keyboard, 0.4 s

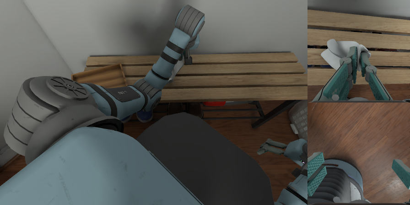R 445 589 90, 0 100 0, 72 0 -69, 120. L 115 447 492, 9 89 45, 99 -13 6, 6. Camera 1079, -1 86 50, 100 1 0

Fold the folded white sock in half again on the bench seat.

L> d15 r32 w8 i5 e2 j2
